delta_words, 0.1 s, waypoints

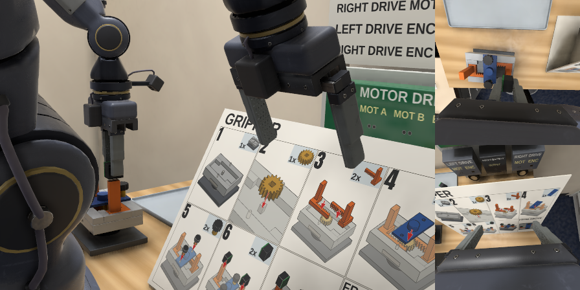R 94 108 495, 33 91 26, 61 0 -79, 110. L -181 228 819, 0 100 0, 56 0 -83, 21. Base. Camera 379, 0 22 98, 100 -1 0

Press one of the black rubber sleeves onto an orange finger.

R right 0 tipnear 1 L down 8 cw 1 close 21 B500500500
